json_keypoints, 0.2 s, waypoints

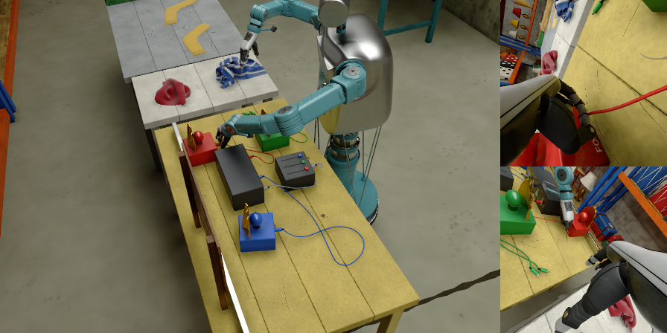R 450 -204 1033, 0 0 -100, 71 70 0, 71, tips 15 -12 123, 16 105 124, 6 44 74. L 614 152 831, 37 10 -93, -25 97 1, 0, tips 19 -37 105, 20 -52 106, 6 -45 63. Base. Camera 482 1611 2159, 0 -70 -71, -100 5 -6
{"right": {"points": [450.0, -203.9, 1153.2, 417.6, -235.9, 1033.2, 482.4, -171.5, 1033.2], "thumb": [15.2, -11.8, 123.1], "index": [15.6, 105.3, 123.5], "middle": [6.4, 43.8, 74.1]}, "left": {"points": [570.0, 139.8, 941.9, 611.4, 161.5, 830.9, 616.3, 142.1, 830.7], "thumb": [19.0, -36.7, 104.7], "index": [20.0, -52.1, 106.4], "middle": [6.3, -44.7, 63.3]}, "base": [0.0, 0.0, 0.000]}

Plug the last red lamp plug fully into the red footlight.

{"right": {"points": [452.7, -203.0, 1151.6, 419.9, -235.2, 1031.9, 483.8, -171.3, 1031.3], "thumb": [15.0, -11.7, 123.4], "index": [15.5, 104.2, 123.9], "middle": [6.4, 44.1, 74.1]}, "left": {"points": [578.9, 146.8, 945.2, 621.6, 169.0, 834.8, 626.9, 149.4, 834.8], "thumb": [19.1, -49.4, 98.1], "index": [21.3, -39.4, 99.4], "middle": [6.3, -44.9, 62.8]}, "base": [0.0, 0.1, 0.000]}
